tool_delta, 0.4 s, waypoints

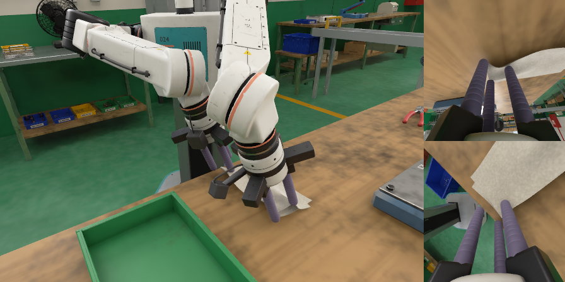R 18 351 564, 31 93 20, 54 0 -84, 38. L 115 351 412, 32 93 21, -54 0 84, 38. Camera 1198, -1 46 89, 100 3 0

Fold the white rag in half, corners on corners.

R502499501 L498501501500500500500
